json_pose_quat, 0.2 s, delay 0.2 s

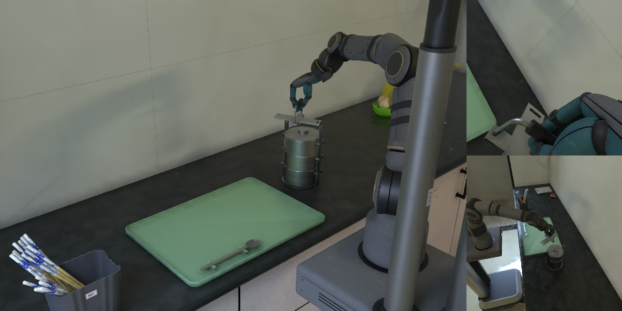R 529 -193 266, 0 0 -100, 95 30 0, 0, tips 13 40 101, 19 45 104, 5 42 103. Base. Camera -483 913 819, 69 -58 -43, -65 -76 -1
{"arm": {"position": [0.529, -0.193, 0.266], "rotation": [0.000, 0.590, 0.807, 0.000], "gripper": 0.000, "thumb": [0.013, 0.040, 0.101], "index": [0.019, 0.045, 0.104], "middle": [0.005, 0.042, 0.103]}, "base": [0.000, 0.000, 0.000]}

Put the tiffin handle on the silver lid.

{"arm": {"position": [0.560, -0.246, 0.252], "rotation": [0.003, 0.611, 0.792, 0.002], "thumb": [0.015, 0.051, 0.096], "index": [0.018, 0.037, 0.101], "middle": [0.005, 0.038, 0.101]}}
